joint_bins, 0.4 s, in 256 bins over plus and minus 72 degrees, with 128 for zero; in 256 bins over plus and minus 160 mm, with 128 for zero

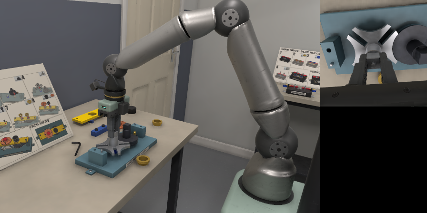R joints -12 23 1 101 -1 56 15, 533 112 955, 0 0 -100, -2 -100 0, 20. Torso joints 464. Camera 52 833 1360, 38 -86 -33, -90 -43 8

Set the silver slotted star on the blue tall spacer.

128 129 128 128 128 127 128 0 128
